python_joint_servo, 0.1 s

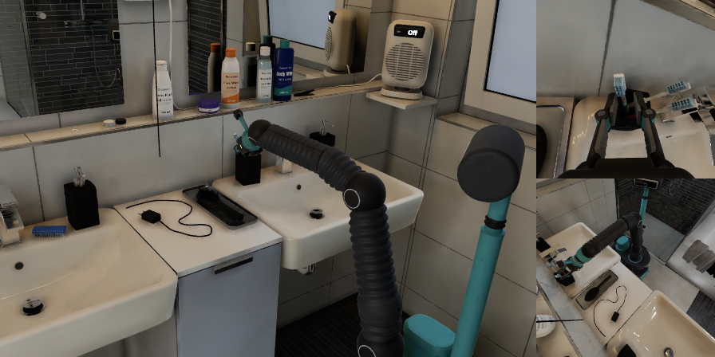R joints 84 10 78 -35 39 18, 50 -684 140, -28 -82 -50, -93 10 34, 26. Torso joints 153. Camera 962 659 749, -56 -73 -41, -81 59 4
arm.servo_j([1.462, 0.179, 1.369, -0.610, 0.688, 0.316])
arm.gripper.move(0.026)
torso.move(0.153)

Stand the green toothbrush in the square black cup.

arm.gripper.move(0.038)
